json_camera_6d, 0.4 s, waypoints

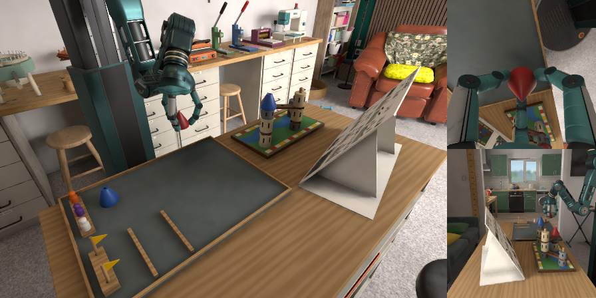R -123 -78 696, 0 83 55, 18 -54 82, 42, tips 0 -29 152, 27 15 152, -24 14 152. Base. Camera 470, -2 -83 -56
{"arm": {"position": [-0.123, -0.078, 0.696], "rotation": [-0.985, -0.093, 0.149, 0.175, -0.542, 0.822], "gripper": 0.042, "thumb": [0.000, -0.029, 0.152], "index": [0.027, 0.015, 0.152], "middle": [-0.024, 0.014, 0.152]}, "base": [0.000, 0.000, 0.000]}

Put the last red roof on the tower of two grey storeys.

{"arm": {"position": [-0.025, -0.136, 0.743], "rotation": [-0.929, 0.218, -0.299, -0.369, -0.510, 0.777], "gripper": 0.027, "thumb": [0.000, -0.021, 0.149], "index": [0.017, 0.010, 0.148], "middle": [-0.014, 0.008, 0.147]}, "base": [0.000, 0.000, 0.000]}
